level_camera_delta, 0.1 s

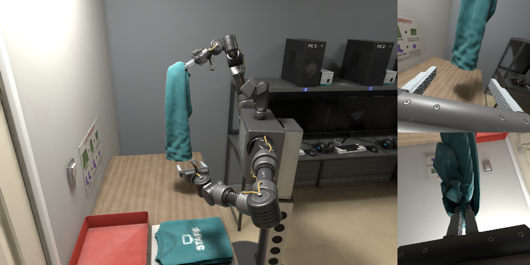R -73 234 1447, -82 50 -26, 30 1 -95, 7. L -28 658 1130, -30 9 95, 95 0 30, 110. Base. Camera 1025, 1 39 92, 100 -2 0

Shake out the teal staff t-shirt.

R500500500500500500497 L500500500
